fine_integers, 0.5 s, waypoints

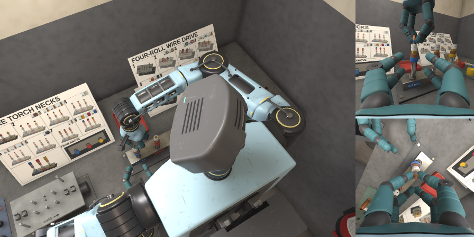R 366 109 177, 1 0 -100, 77 64 0, 4, tips 18 -8 130, 19 12 131, -19 5 130, -19 -6 130. L 290 151 120, 90 -38 22, -39 -92 0, 42, tips 19 29 131, 19 -30 132, -19 -29 131, -19 29 131. Base. Camera -88 165 1079, 45 -23 -86, -49 -87 -2
36647,10917,17666,13354,28361,-15,356,1819,-801,13020,1857,1175,13065,-1857,492,13020,-1857,-564,13011,29019,15122,11957,17549,-3551,21909,4216,1858,2876,13111,1857,-2960,13153,-1857,-2864,13143,-1857,2891,13106,0,0,0

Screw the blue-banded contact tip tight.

35840,10657,17800,19296,24719,-47,0,1830,1340,11804,1857,-2026,11064,-1857,-2543,10905,-1857,2451,10906,29010,15147,11953,17687,-3474,21813,4194,1858,2882,13107,1857,-2923,13147,-1857,-2842,13113,-1857,2921,13108,-10,4,1
